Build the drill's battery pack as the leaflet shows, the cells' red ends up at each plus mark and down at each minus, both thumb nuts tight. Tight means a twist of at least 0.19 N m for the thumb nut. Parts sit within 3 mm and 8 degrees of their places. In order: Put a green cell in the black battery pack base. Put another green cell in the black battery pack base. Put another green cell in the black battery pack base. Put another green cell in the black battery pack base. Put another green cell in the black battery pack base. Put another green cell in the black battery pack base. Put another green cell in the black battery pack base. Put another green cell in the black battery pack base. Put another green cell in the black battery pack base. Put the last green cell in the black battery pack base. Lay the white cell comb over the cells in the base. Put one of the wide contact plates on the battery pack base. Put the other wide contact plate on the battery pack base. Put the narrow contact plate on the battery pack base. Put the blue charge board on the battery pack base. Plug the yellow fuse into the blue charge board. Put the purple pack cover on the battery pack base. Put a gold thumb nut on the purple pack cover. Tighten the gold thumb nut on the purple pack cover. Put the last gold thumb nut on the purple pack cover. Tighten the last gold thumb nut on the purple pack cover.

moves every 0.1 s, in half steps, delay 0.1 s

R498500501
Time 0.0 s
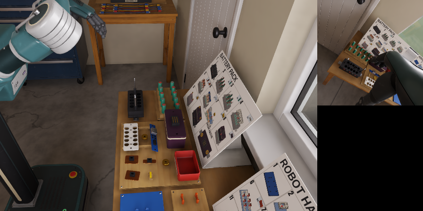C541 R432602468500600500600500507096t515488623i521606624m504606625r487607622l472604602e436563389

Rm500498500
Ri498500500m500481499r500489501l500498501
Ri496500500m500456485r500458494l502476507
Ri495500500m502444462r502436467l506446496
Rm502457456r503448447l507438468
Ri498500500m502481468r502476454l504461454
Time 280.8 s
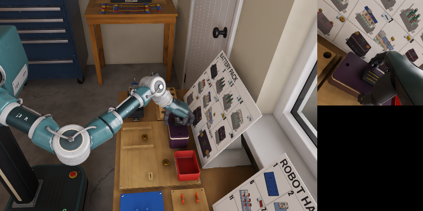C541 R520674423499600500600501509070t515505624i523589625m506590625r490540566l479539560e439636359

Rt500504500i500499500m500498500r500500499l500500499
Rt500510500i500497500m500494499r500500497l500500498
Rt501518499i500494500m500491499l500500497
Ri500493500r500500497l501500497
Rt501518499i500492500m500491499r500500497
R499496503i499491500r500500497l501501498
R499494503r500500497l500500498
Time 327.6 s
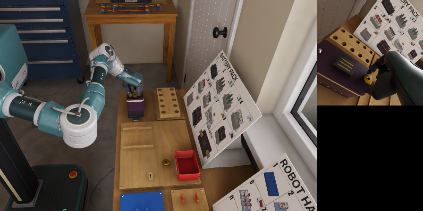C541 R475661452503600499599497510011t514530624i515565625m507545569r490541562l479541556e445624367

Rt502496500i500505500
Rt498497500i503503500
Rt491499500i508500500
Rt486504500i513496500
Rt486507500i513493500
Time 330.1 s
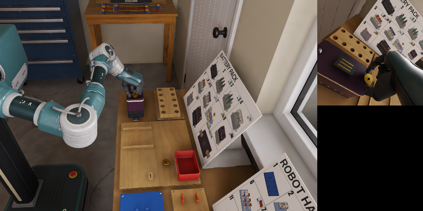C541 R475661452503600499599497510013t504528624i526567626m507545569r490541562l479541556e445624367

Rt497509499i504492499
Rt505510499i497490498
Rt508511499i494489497
Rt509506500i495493498
Ri495494498
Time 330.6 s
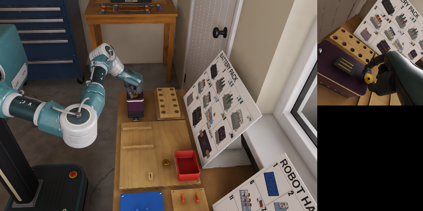C541 R475661452503600499599497510001t501536624i528559625m507545569r490541562l479541556e445624367

Rt509505499i495494498
Rt510505498i494494497
Rt511506498i494493497
Rt511507498i494493497
Rt510508497i494492497
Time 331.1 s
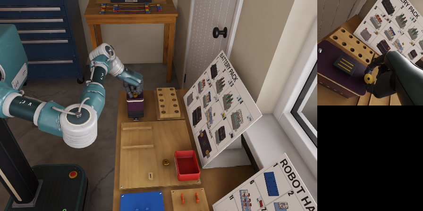C541 R475661452503600499599497510008t508532624i522564625m507545569r490541562l479541556e445624366

Rt509509497i495491497
Ri496491497
Rt502499500i497501500
Rt501496500i499504500
Rt500495500i500504500
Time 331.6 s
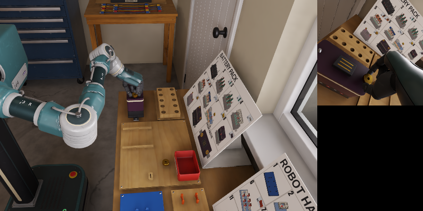C541 R475661452503600499599497510012t514529624i515567625m507545569r490541562l479541556e445624366

Rt497496500i504503500
Rt490500500i509500500
Rt486505500i514495500
Rt486508500i512493500
Rt493508499i506492499
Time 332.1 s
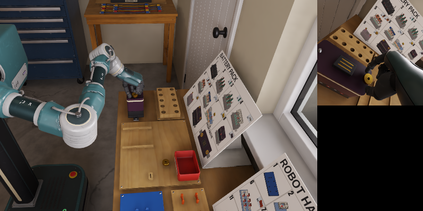C541 R475661452503600499599497510011t501530624i529565625m507545569r490541562l479541556e445624366

Rt502509499i499491498
Rt508511499i495490498
Rt510507500i495492499
hold
Rt508505499i495494498
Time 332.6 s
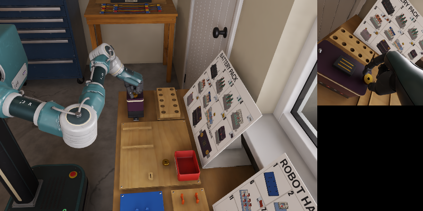C541 R475661452503600499599497510001t503536624i528559626m507545569r490541562l479541556e445624367

Rt509505498i495494497
Rt510505498i494494497
Rt511506498i494494497
Rt511506498i494493497
Rt510508497i494492497
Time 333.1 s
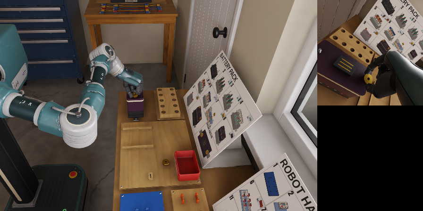C541 R475661452503600499599497510007t509532624i521564626m507545569r490541562l479541556e445624366

Rt509509497i495491497
Rt504499500i496501500
Rt502497500i498503500
Rt501495500i500505500
Rt499496500i502503500
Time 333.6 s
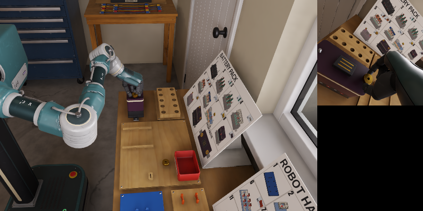C541 R475661452503600499599497510013t514528624i515568625m507545569r490541562l479541556e445624366

Rt493499500i507501500
Rt487503500i512497500
Rt486507500i514493500
Rt490508499i509492499
Rt499509500i502492499
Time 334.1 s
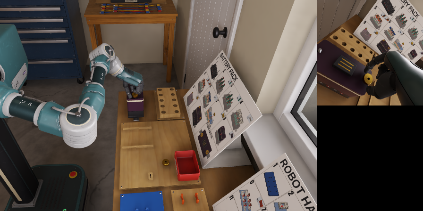C541 R475661452503600499599497510008t500531624i530563625m507545569r490541562l479541556e445624366

Rt506510499i496490498
Rt508510499i494490498
Rt508506499i495493498
Rt508505500
Rt509505499i495494497
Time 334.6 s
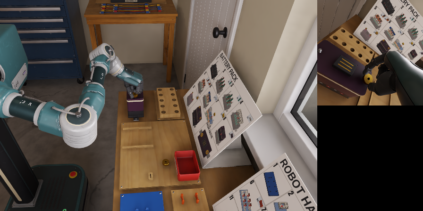C541 R475661452503600499599497510001t502536624i527560625m507545569r490541562l479541556e445624367

Rt510505498i495494497
Rt511505498i494494497
Rt511506497i493493497
Rt511507497
Rt510509497i495492497
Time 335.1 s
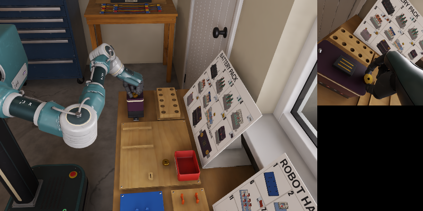C541 R475661452503600499599497510009t509531624i519564625m507545569r490541562l479541556e445624366

hold
Rt504499500i497501500
Rt502496500i498504500
Rt501495500i500504500
Rt496497500i505502500
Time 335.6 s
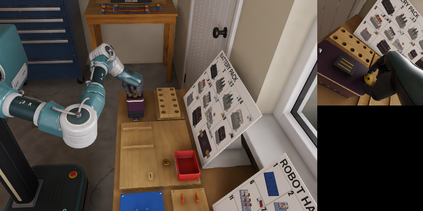C541 R475661452503600499599497510015t515527624i515568625m507545569r490541562l479541556e445624366

Rt489501500i510499500
Rt485506500i514495500
Rt487508500i512493500
Rt495509500i505492500
Rt504510499i498490498
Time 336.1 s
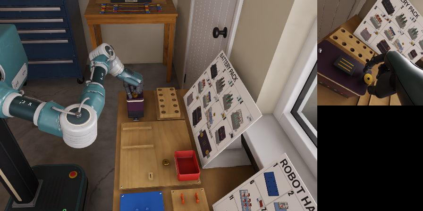C541 R475661452503600499599497510006t499533624i531563625m507545569r490541562l479541556e445624366

Rt509511499i494489497
Rt509506500i494492498
Ri495493498
Rt508505499i495494498
Rt510505498i495494497
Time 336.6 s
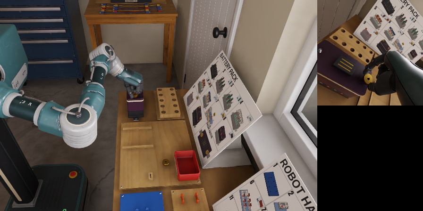C541 R475661452503600499599497510002t502536624i527560626m507545569r490541562l479541556e445624367

Rt511505498i494494497
Rt512506498i494493497
Rt511507498i494492497
Rt511508497i495491497
Ri496491497
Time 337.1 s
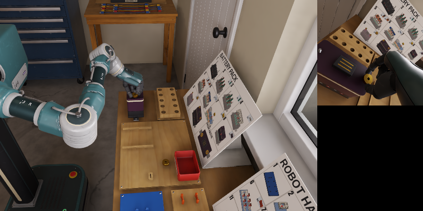C541 R475661452503600499599497510010t510530624i519565626m507545569r490541562l479541556e445624366

Rt505500500i496500500
R497500503t503497500i498503500
Rt501496500i499504500
Rt498497499i503503499
Rt492500500i509500500
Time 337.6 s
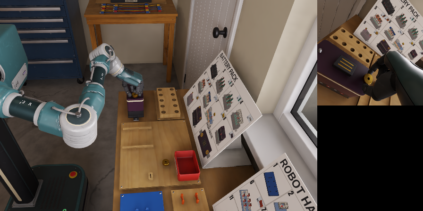C541 R475661452503600499599497510016t514526624i515569625m507545569r490541562l479541556e445624367

Rt486504500i513496500
Rt486507500i513493500
Rt492508500i508492500
Rt500509500i500491499
Rt507510499i495490498
